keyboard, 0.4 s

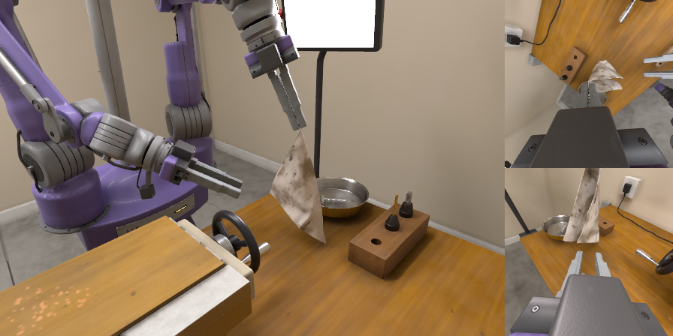R -51 295 532, 88 47 -4, -5 0 -100, 24. L 71 170 532, 35 93 -14, -92 37 14, 2. Camera 420, -3 43 90, 100 6 0

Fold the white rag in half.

-
